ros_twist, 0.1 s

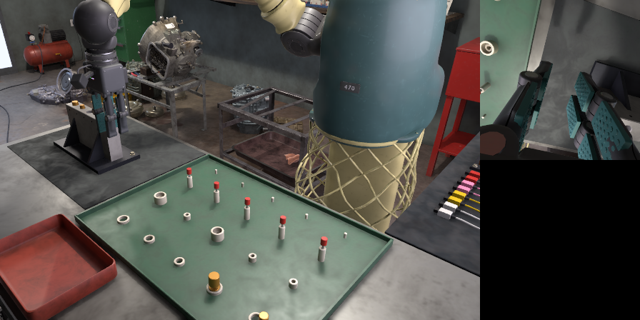R 783 -368 159, 0 -1 -100, -17 -99 1, 30. Camera 1322 344 522, -74 -48 -48, -55 84 0

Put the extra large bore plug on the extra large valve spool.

twist: {linear: {x: 0.095, y: 0.228, z: -0.035}, angular: {x: 0.00, y: 0.00, z: 0.00}}
gripper: {position: 0.030}
